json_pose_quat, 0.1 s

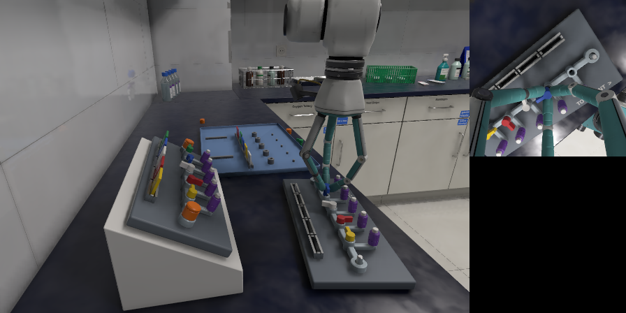R 505 -196 60, 2 -2 -100, -99 10 -2, 6, tips 0 -11 197, 8 5 198, -8 5 198. Base. Camera 883 165 326, -41 -83 -38, -89 45 -2
{"arm": {"position": [0.505, -0.196, 0.060], "rotation": [0.000, -0.671, 0.742, -0.013], "gripper": 0.006, "thumb": [0.000, -0.011, 0.197], "index": [0.008, 0.005, 0.198], "middle": [-0.008, 0.005, 0.198]}, "base": [0.000, 0.000, 0.000]}

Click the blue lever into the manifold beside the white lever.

{"arm": {"position": [0.505, -0.195, 0.058], "gripper": 0.030, "thumb": [0.000, 0.012, 0.188], "index": [-0.023, -0.016, 0.179], "middle": [0.022, -0.012, 0.182]}}
